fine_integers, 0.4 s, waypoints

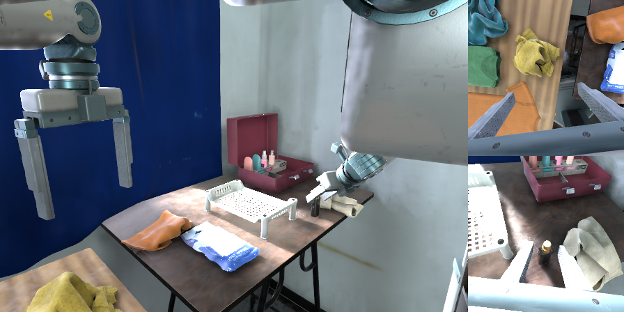R 255 -449 71, 54 -47 -69, -66 -75 0, 51. L 483 199 278, 0 0 -100, 0 -100 0, 128. Base. Camera 70 454 461, 47 -84 -27, -87 -49 1
25528,-44910,7114,24925,-9387,10647,5071,48256,19947,27765,-31409,-8,34,12800,0,0,0

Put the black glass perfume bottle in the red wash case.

26309,-45638,6075,24922,-9388,10662,4930,48252,19946,27767,-31410,-15,15,12800,-37,-35,3
